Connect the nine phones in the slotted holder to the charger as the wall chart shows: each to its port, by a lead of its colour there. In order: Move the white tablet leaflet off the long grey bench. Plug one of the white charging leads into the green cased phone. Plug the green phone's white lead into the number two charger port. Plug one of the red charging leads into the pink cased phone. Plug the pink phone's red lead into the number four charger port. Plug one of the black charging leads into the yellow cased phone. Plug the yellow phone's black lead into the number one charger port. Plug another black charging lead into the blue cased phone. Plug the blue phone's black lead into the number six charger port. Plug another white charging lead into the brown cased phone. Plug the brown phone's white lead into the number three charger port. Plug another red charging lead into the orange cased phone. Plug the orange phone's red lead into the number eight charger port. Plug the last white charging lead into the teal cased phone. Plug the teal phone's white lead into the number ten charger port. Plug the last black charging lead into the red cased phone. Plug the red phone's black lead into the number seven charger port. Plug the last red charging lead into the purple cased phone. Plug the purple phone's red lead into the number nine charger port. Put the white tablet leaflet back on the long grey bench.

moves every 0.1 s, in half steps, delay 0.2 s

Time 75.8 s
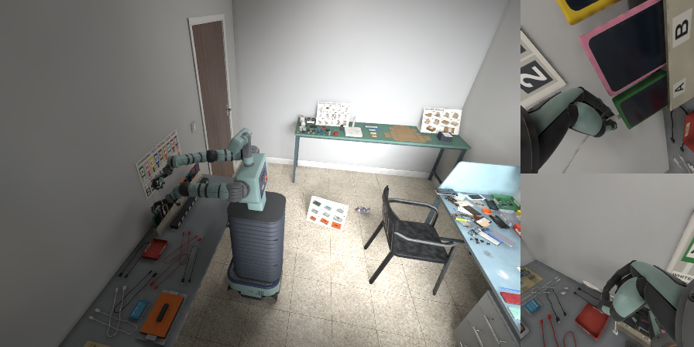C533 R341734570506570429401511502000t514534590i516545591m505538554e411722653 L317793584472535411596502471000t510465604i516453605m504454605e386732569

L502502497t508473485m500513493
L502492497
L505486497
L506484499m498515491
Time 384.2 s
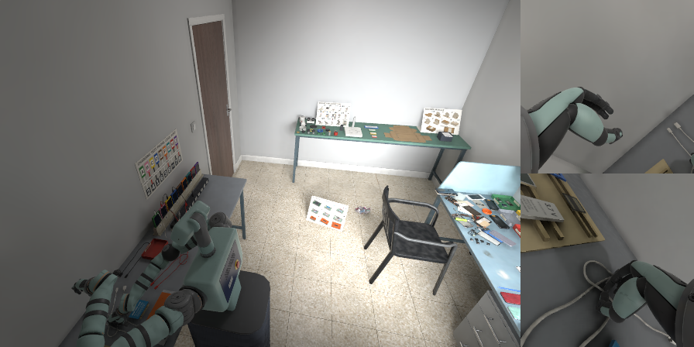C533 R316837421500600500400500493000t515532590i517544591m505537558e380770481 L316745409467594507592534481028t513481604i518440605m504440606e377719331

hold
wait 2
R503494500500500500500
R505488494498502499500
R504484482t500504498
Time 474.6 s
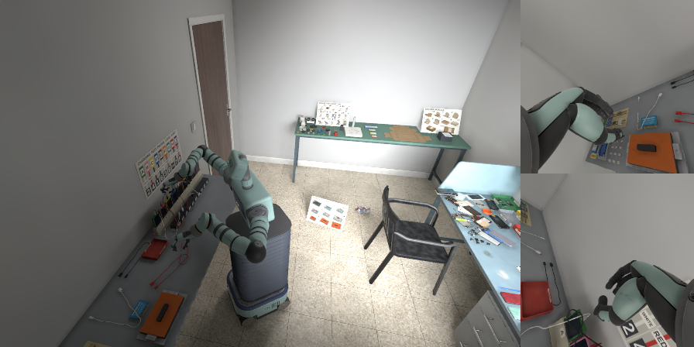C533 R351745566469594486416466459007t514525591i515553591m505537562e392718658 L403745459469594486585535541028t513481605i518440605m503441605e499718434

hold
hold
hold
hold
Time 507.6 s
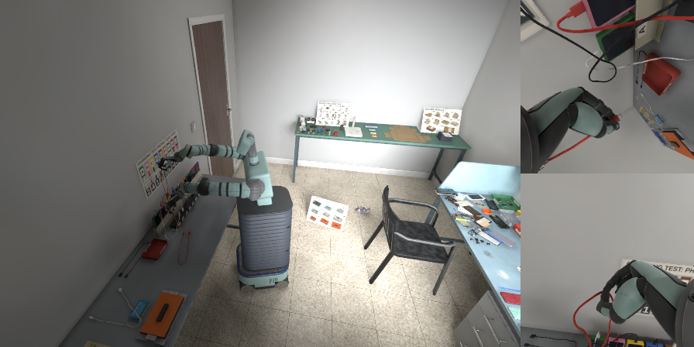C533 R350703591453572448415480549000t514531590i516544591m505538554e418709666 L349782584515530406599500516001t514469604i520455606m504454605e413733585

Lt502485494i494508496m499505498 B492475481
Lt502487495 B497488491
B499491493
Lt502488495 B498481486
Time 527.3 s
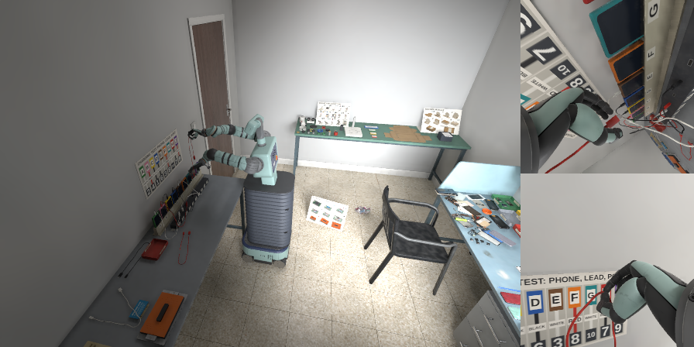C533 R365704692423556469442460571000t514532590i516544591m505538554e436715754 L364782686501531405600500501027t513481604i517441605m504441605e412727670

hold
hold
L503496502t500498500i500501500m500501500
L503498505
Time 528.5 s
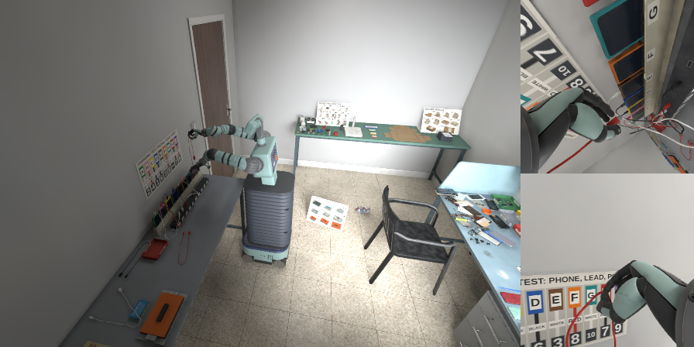C533 R365704692423556469442460571000t514532590i516544591m505538554e436715754 L364783686501531405600500501015t513474604i517447605m504447605e412728671

Lt500497500i500505500m500505500
Lt500496500i500505500m500505500
Lt500499500i500506500m500505500
Lt500493498i500505498m500501499
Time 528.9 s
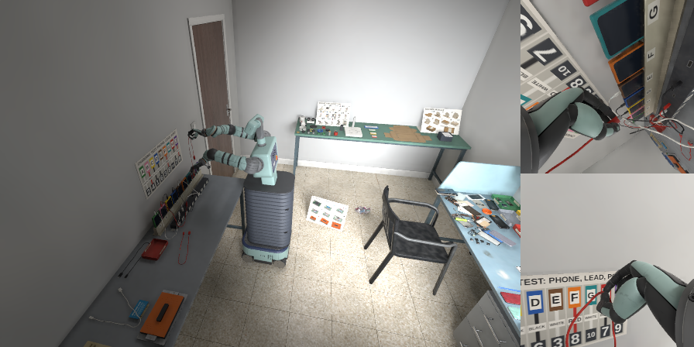C533 R365704692423556469442460571000t514532590i516544591m505538554e436715754 L364783686501531405600500501005t513471604i517453606m504454606e412728671

Lt501486494i499508495m500503497
Lt502480492i499510495m500504497
Lt502482493i499510495m500505497
Li500512495m500506497
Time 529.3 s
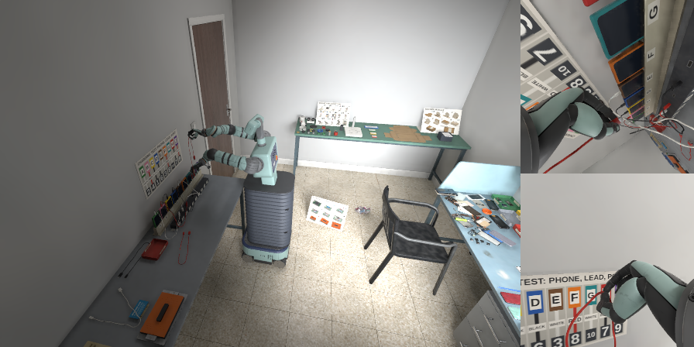C533 R365704692423556469442460571000t514532590i516544591m505538554e436715754 L364783686501531405600500501002t513469604i517455605m504455605e412728671

hold
hold
R504506495501492496500 L494496501500502500500
R503514487502484488500 L485496503500504500500
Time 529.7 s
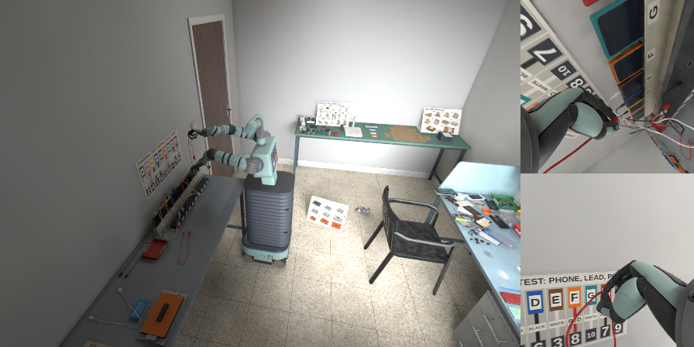C533 R365704692423556469442460571000t514532590i516544591m505538554e436715754 L364783686501531405600500501001t513469604i519455605m503455605e412728671

R499526479502476481500 L472498506500508500500
R500536472503466474500 L462500506499510502500
R499540466501460470500 L455500505500510500500
R497542465502458468500 L454498507500512500500
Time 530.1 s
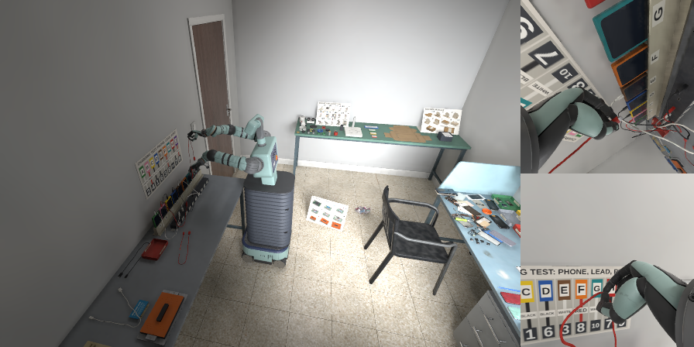C533 R365709687435565459428466561000t514532590i516544591m505538554e436717756 L358783687497531405600500497001t513469604i519455605m503455605e411732670

R499544463502456468500 L454498507499514502500
R500542464501458470500 L455500505500514500500
R499540469501460470500 L461500504502514501500
R498536473501464473500 L468504505502512501500
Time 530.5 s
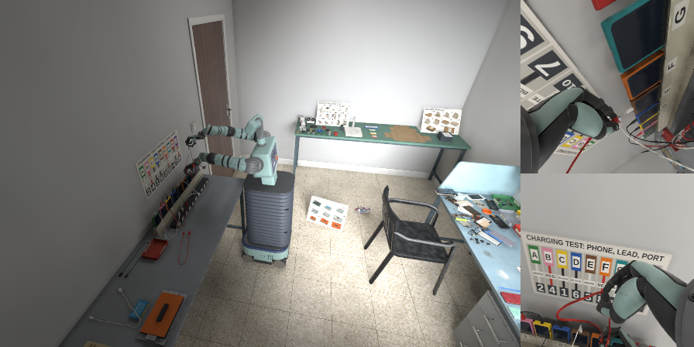C533 R365720679468577445407486534000t514532590i516544591m505538554e435721754 L347783689490530405599499489001t513469604i519455605m503455605e411738671

R501532480501476483500 L476512504500508500500
R502530484499488492500 L485518503
R503528492500494497500 L493526502
R504522501 L502528501
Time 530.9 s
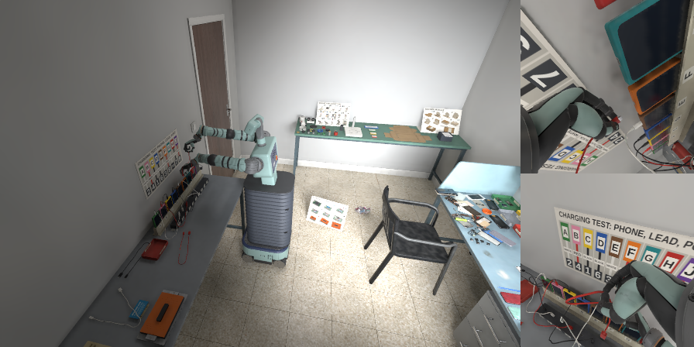C533 R365728673494581441401502512000t514532590i516544591m505538554e435724748 L340786690484531406598499483001t513469604i519455605m503455605e412742673

R504510501500500500500 L504516501t503482493
L504504501
R504498501
hold
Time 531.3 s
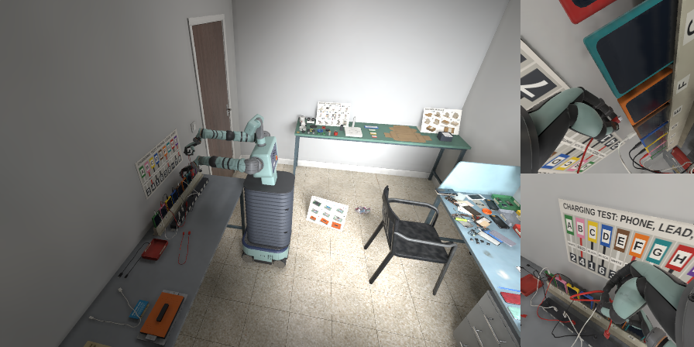C533 R365733672496581441401503510000t514532590i516544591m505538554e434727749 L339791690483531406598499482001t513469604i519455605m503455605e413746674

hold
hold
hold
L504496498500500503500
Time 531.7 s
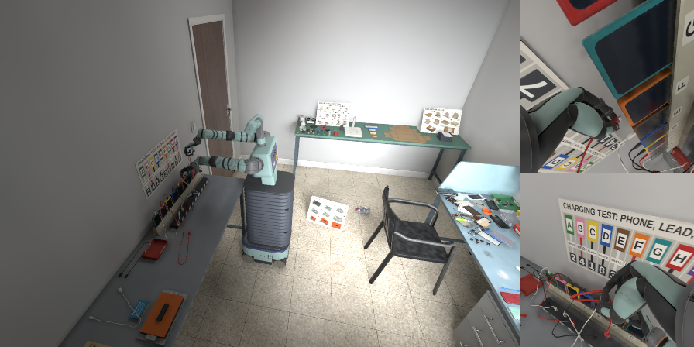C533 R365733672496581441401503511000t514532590i516544591m505538554e434727749 L339791690483531406598499482001t513469604i519455605m503455605e413746674

L506498499498500506500t504474487i497517491m501509495
L506502499495500509500t505470484i497520489m501511494
L506504499t505470483i497521488
L506504499500500503500i498521489
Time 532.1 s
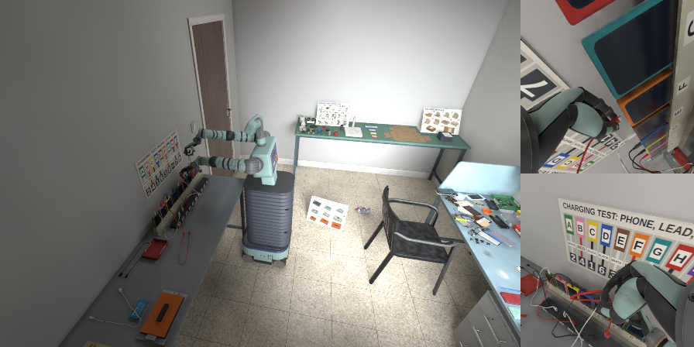C533 R365733672496581441401503511000t514532590i516544591m505538554e434727749 L339791690482529406598502482001t513469604i518455605m503455605e413747675

L506504499502500504500
L504506498502500507500
L504506498502500507500
L504506498501500506500
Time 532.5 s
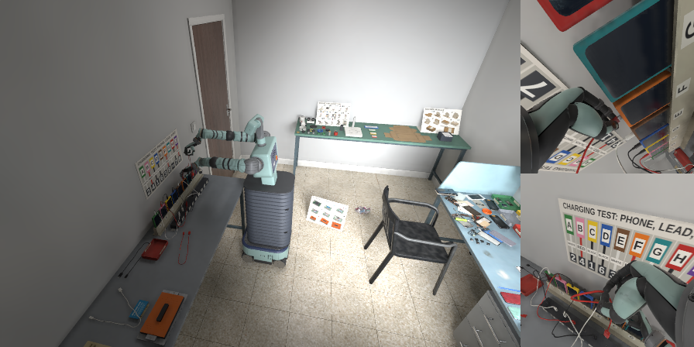C533 R365733673496581441401503511000t514532590i516544591m505538554e434727749 L339793690481529406598506482000t513468603i517455605m503455605e413749675

hold
hold
hold
L501504498500500497500
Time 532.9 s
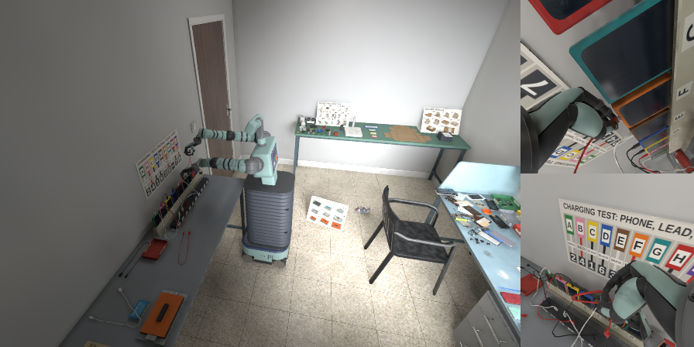C533 R365733673496581441401503511000t514532590i516544591m505538554e434727749 L339793690480528406598510482000t513468603i517455605m503455605e414750676

L501504498499500494500
L502508497
L502510497
L502514497
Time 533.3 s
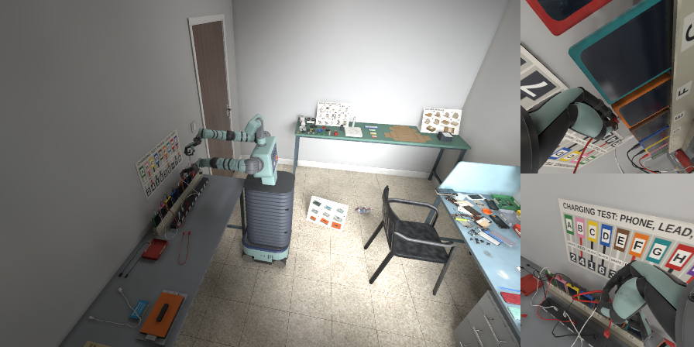C533 R365733673496581441401503511000t514532590i516544591m505538554e434727749 L339793690481528406598508482000t512468603i517455605m503455605e414750676

L502516497
Lt506471484
L502510497
hold
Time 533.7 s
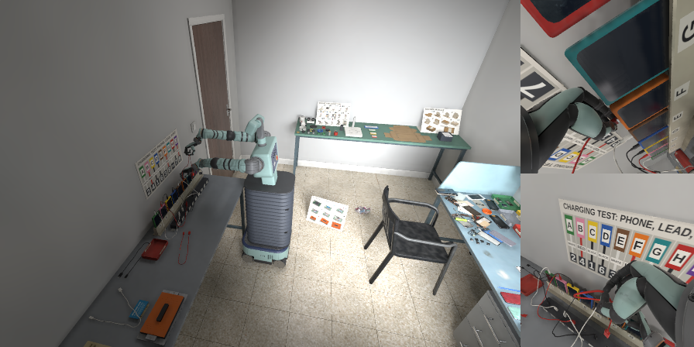C533 R366733673496581441401502511000t514532590i516544591m505538554e434727749 L339794690481528406598508482000t510468603i517456605m503454605e414751677

hold
L504500498t506475488i499518491m501510495
L503496500t502489496i500508497m501504498
L503496500t499500500i500499500m501500500
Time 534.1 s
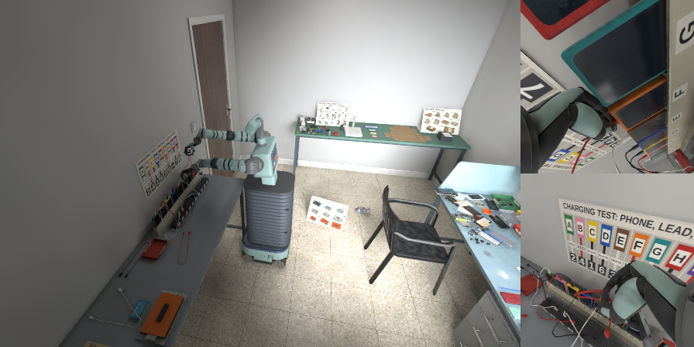C533 R365733673496581441401503511000t514532590i516544591m505538554e434727749 L339795690481528406598508482000t510468603i517456605m503454605e414751676

L504496501t499501500m500499500
L510488513t500501500i499498500m500498500
L514478527t500501500i500498500m500498500
L522468530501500498500t500504500i500495500m500495500
